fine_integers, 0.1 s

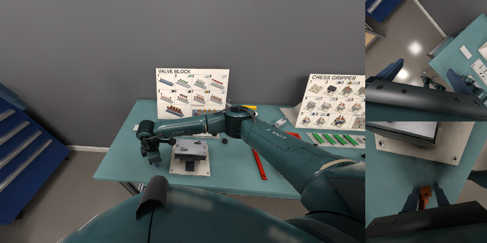R 401 59 865, 0 0 -100, -99 -17 0, 38. L 403 400 1209, 24 8 -97, 34 -94 0, 110. Base. Head -10 45. Camera 109 -14 1395, 70 -12 -71, -17 -98 0
40126,5937,86532,-23998,20253,-5,3831,40317,40034,120947,-30285,-5305,-3962,11000,0,0,0,-1757,7854

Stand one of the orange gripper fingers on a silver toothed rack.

40127,5937,86532,-23909,20358,-6,31,40331,40006,120954,-30285,-5306,-3962,11000,-1,1,0,-1749,7852
